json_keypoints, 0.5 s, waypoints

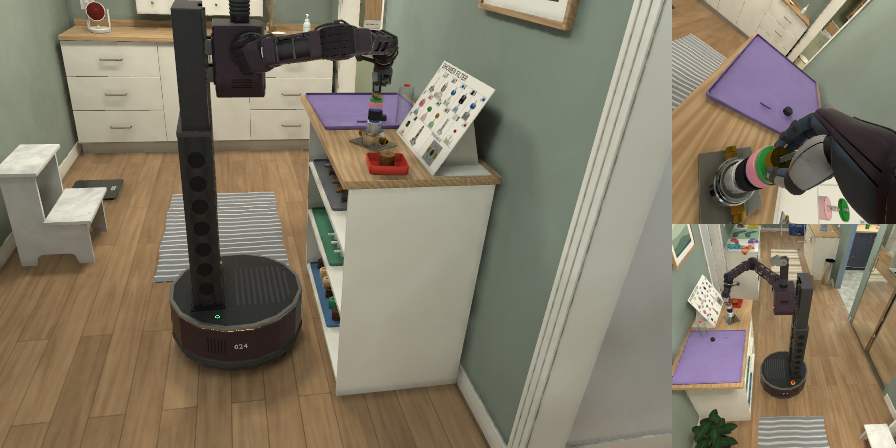R 486 -96 1037, 0 -1 -100, 29 96 -1, 22, tips 14 22 104, 20 56 105, 4 57 105, -9 34 51, -17 33 46. Base. Camera -34 -1785 1463, 21 86 -46, 98 -21 5
{"arm": {"points": [485.9, -95.5, 1156.6, 479.6, -116.4, 1036.8, 491.6, -76.4, 1036.5], "thumb": [13.5, 22.4, 103.9], "index": [19.7, 56.2, 104.6], "middle": [4.3, 57.5, 104.8], "ring": [-8.5, 34.0, 51.2], "little": [-17.5, 33.0, 46.2]}, "base": [0.0, 0.0, 0.000]}

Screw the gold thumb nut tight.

{"arm": {"points": [486.0, -94.6, 1156.4, 473.0, -100.4, 1036.4, 498.7, -89.3, 1036.3], "thumb": [12.8, 36.4, 99.8], "index": [18.4, 50.0, 102.6], "middle": [5.3, 50.0, 102.0], "ring": [-8.5, 35.0, 48.5], "little": [-17.7, 34.0, 43.5]}, "base": [0.1, 0.0, 0.000]}
